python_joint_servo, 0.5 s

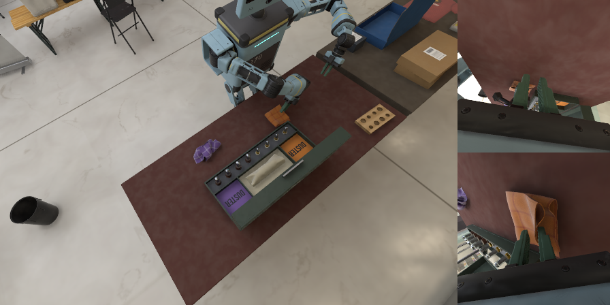R joints 91 -17 -122 74 -91 102 -85, 327 -5 843, 0 -68 -74, 0 74 -68, 16. L joints 74 83 -74 120 107 -63 -61, 345 316 970, 0 -50 -87, 100 0 0, 16. Torso joints 494. Base. Camera 887 -754 2036, -40 21 -89, 60 79 -9
right.servo_j([1.584, -0.298, -2.133, 1.289, -1.580, 1.779, -1.480])
right.gripper.move(0.016)
left.servo_j([1.285, 1.452, -1.297, 2.096, 1.859, -1.103, -1.071])
left.gripper.move(0.016)
torso.move(0.494)
base.move(0.000, 0.000, 0.000)

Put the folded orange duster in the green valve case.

right.servo_j([1.609, -0.249, -2.062, 1.369, -1.613, 1.667, -1.460])
right.gripper.move(0.020)
